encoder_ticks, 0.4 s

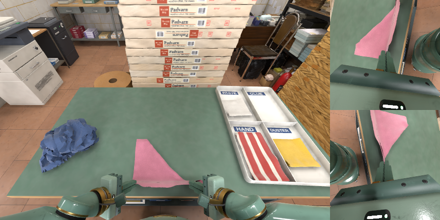R joints 22 57 -84 138 6 -59 14, 247 -103 899, 47 50 -73, 84 0 55, 2. L joints 7 58 -68 137 8 -53 3, 250 122 895, 48 -49 -73, -83 0 -55, 2. Torso joints 419. Base. Head 0 48. Camera 119 0 1454, 67 0 -74, 0 -100 0
2293,2692,1088,3613,2115,1376,2211,2,2129,2711,1272,3607,2145,1439,2079,2,419,0,0,2048,2049,2593

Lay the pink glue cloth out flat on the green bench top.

2473,2704,1132,3661,2481,1303,2161,0,2323,2728,1292,3652,2520,1332,2042,0,419,0,0,2048,2048,2593
